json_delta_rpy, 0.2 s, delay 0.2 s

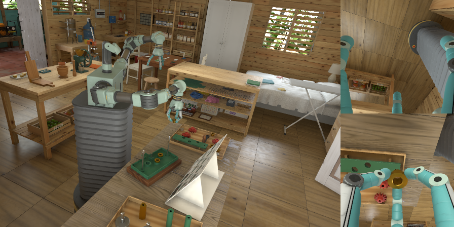R 529 -132 201, 0 0 -100, -70 72 0, 28, tips 0 -20 145, 18 11 146, -21 12 146. L 328 440 413, 0 0 -100, 44 -90 0, 142, tips 0 82 147, 71 -41 147, -71 -41 147. Base. Camera 504 -1521 910, -1 90 -43, 99 6 10

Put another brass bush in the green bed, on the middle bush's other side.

{"right": {"position": {"x": 0.3, "y": -0.1, "z": -0.2}, "grip": 0.09}, "base": {"forward": -28.6, "left": -58.6, "turn_left": 3.0}}
